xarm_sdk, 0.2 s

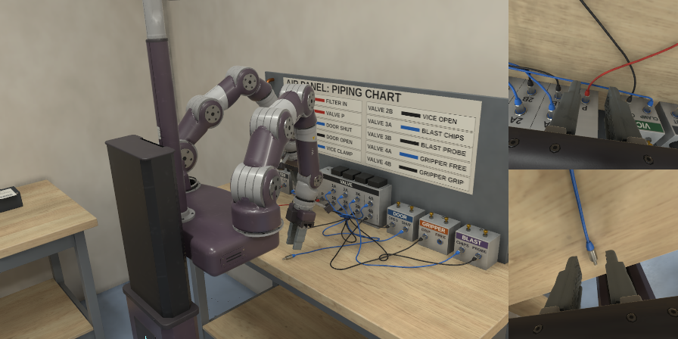R 318 -47 53, -28 7 -96, -26 -96 0, 32. L 553 152 136, 26 1 -97, 0 100 1, 32. Base. Camera -622 -1046 802, 59 74 -34, 77 -64 -6
right.set_servo_cartesian([317.6, -47.2, 53.1, 179.8, 16.8, -15.4])
right.set_gripper_position(287)
left.set_servo_cartesian([553.4, 152.5, 136.2, 179.7, 14.9, 179.8])
left.set_gripper_position(287)
base.move(0.0, 0.0, 0.0)

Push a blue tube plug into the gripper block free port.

right.set_servo_cartesian([311.6, -42.9, 30.3, 179.7, 16.9, -13.4])
left.set_servo_cartesian([553.6, 152.6, 136.0, 179.7, 14.9, 179.8])
base.move(-0.1, 0.0, 0.0)
